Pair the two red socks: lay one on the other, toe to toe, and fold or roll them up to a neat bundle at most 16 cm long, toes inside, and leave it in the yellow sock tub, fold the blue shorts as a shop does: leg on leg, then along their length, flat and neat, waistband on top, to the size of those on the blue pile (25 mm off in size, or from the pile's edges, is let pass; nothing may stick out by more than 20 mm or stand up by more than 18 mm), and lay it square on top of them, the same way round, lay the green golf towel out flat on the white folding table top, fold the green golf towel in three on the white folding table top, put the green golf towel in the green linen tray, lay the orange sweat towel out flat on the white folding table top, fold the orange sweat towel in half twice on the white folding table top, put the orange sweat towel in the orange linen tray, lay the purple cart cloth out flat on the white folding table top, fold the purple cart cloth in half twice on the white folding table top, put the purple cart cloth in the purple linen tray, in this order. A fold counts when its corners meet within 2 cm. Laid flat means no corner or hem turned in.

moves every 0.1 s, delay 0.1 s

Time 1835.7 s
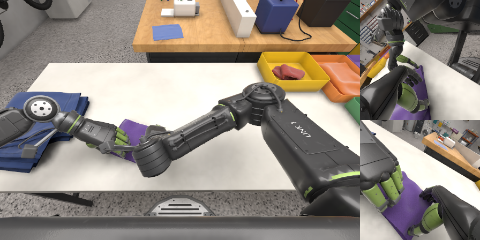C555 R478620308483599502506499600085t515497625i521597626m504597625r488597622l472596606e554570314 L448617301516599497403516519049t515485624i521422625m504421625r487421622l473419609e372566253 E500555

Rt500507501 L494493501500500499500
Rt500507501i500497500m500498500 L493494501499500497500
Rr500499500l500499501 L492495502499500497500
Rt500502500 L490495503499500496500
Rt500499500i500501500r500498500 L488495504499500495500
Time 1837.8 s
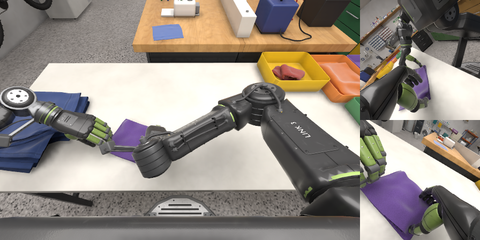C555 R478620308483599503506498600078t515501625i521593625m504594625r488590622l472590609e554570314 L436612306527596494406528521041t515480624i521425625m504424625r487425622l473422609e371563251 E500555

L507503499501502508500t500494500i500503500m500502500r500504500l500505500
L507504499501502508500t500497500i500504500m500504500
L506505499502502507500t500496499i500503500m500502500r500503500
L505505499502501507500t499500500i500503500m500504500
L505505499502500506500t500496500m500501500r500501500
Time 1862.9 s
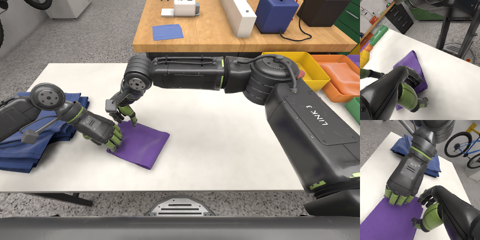C555 R455608327507599486407511536041t515520624i521575625m504577625r488575622l473577609e551554317 L438620309489599503405489528040t515481624i521426625m504426626r487425622l473423609e375570260 E500555

R500499499t500497500i500501500m500498500
Rm500499500
hold
Rt500497500
R499501500
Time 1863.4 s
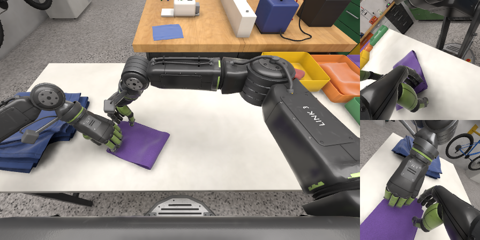C555 R454609327506599487407511534038t515521624i521574625m504574625r488575622l473577609e550554317 L438620309489599503405489528040t515481624i521426625m504426625r487425622l473423609e375570260 E500555

R498502502499500499500
R497503502 Li500498500
R497503502500500499500
R498503501500500499500
R498503501500500499500
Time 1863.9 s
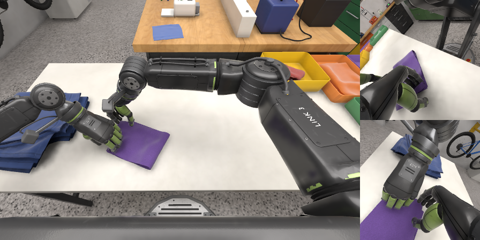C555 R453610328508599486407512534040t515519624i521574625m504574625r488575622l473577609e547555316 L438620309489599503405489528040t515481624i521426625m504426625r487425622l473423609e375570260 E500555

R498503501500500499500
R498504501
R499504501
R499504500
R499504500e495499500
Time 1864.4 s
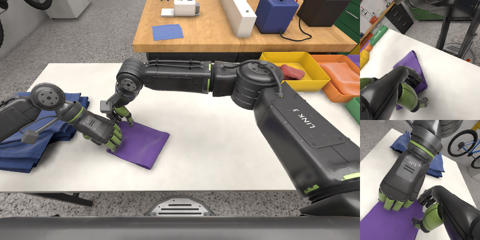C555 R451613329509599486407514534040t515519624i521574625m504574625r488575622l473577609e544557316 L438620309489599503405489528040t515481624i521426625m504426625r487425622l473423609e375570260 E500555

R499504500
R500504500 Li500499501
R500504499500500500500
R500505499e497507498
R500504499e497509498
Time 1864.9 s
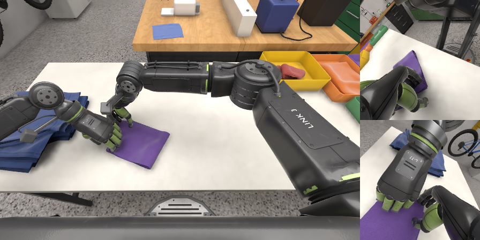C555 R450615329510598486407514534040t515519624i521574625m504574625r488575622l473577609e543557315 L438619309489599503405489528040t515481624i521426626m504426625r487425622l473423609e375570260 E500555

R500504499e498509498
R500505499e498508498
R501504499e498507499 Li500498500
R501503500e498505499
R501503499
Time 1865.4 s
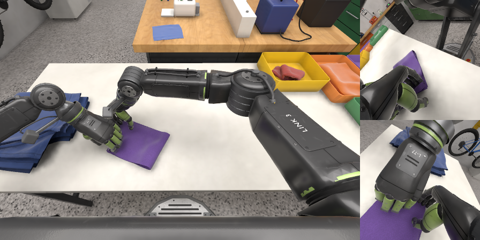C555 R450619329509598486407514534040t515519624i521574625m504574625r488575622l473577609e543562315 L438620309489599503405489528040t515481624i521426626m504426625r487425622l473423609e375570260 E500555

hold
R501500499 Lm500499501
hold
Li500498500
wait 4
R501500499 Lm500499500
hold
R501500499
